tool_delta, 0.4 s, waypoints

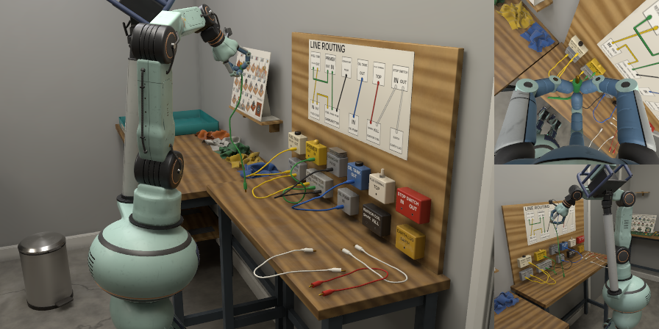R -24 232 1882, 51 74 43, 64 0 -77, 10, tips 0 -14 132, 12 7 131, -10 6 131. Base. Camera 714, -1 29 96, 100 2 0

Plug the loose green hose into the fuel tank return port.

R500500500500500500490t500503498i495495496m502499498
